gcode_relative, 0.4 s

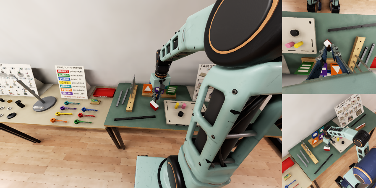R 432 63 147, 0 1 -100, -29 96 1, 18. Base. Camera 0 140 618, 70 4 -71, 6 -100 0

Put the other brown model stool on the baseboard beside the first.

G91 G1 X4.4 Y-111.6 Z-2.8 A0.5 B-0.2 C11.2 S8.9
